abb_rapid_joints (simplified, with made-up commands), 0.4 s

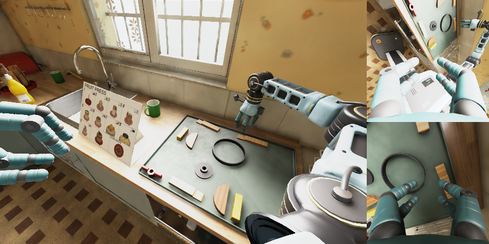R joints 76 89 -78 81 -89 88 -103, 397 -583 1046, -1 1 -100, 7 -100 -1, 39, tips 19 -28 131, 19 27 131, -19 28 131, -19 -28 131. L joints 112 47 -77 106 -40 82 -25, 358 44 1321, -19 -60 -78, 1 -79 61, 34, tips 19 25 131, 19 -25 131, -19 -25 131, -19 25 131. Torso joints 793. Base. Head -34 40. Camera 124 -49 1503, 64 -43 -64, -56 -83 0
T_ROB_R: MoveAbsJ [76.1,89.5,-78.3,80.7,-89.2,88.2,-102.8], v10, fine, tool0;
T_ROB_R: g_MoveTo 38.9;
T_ROB_R: Set_thumb [18.6,-27.6,131.0];
T_ROB_R: Set_index [18.6,27.5,131.4];
T_ROB_R: Set_middle [-18.6,27.6,131.2];
T_ROB_R: Set_ring [-18.6,-27.6,131.5];
T_ROB_L: MoveAbsJ [112.2,47.2,-77.4,105.9,-40.5,82.4,-24.6], v10, fine, tool0;
T_ROB_L: g_MoveTo 33.7;
T_ROB_L: Set_thumb [18.8,25.2,131.1];
T_ROB_L: Set_index [18.6,-24.7,131.1];
T_ROB_L: Set_middle [-18.6,-25.0,131.1];
T_ROB_L: Set_ring [-18.6,24.9,130.8];
Set_torso [793.2];
Set_base [0.0,0.0,0.0];
Set_head [-33.7,39.7];

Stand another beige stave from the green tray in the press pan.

T_ROB_R: MoveAbsJ [69.2,90.2,-83.0,67.1,-84.5,77.4,-140.6], v300, fine, tool0;
T_ROB_R: g_MoveTo 39.5;
T_ROB_R: Set_thumb [18.6,-28.0,131.3];
T_ROB_R: Set_index [18.6,27.7,131.5];
T_ROB_R: Set_middle [-18.6,27.9,131.3];
T_ROB_R: Set_ring [-18.6,-27.4,131.7];
T_ROB_L: MoveAbsJ [112.1,47.2,-77.4,105.8,-40.5,82.5,-24.8], v10, fine, tool0;
T_ROB_L: g_MoveTo 33.4;
T_ROB_L: Set_index [18.6,-24.8,131.0];
T_ROB_L: Set_middle [-18.6,-24.4,131.0];
T_ROB_L: Set_ring [-18.6,25.0,130.8];
